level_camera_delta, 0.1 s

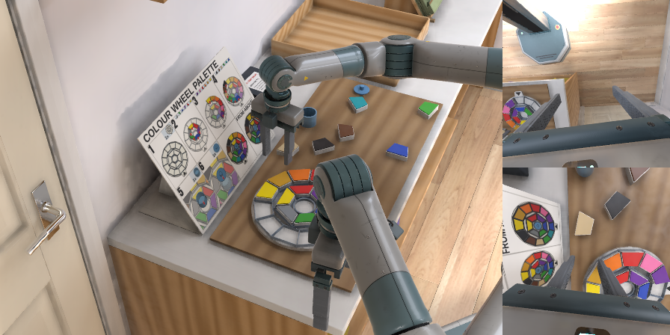R 36 1228 1362, 0 100 0, 82 0 -57, 56. L 114 968 724, 0 100 0, -38 0 -93, 128. Base. Camera 1302, -2 68 73, 100 3 0

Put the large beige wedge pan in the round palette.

R518507555500507500500 L500500500
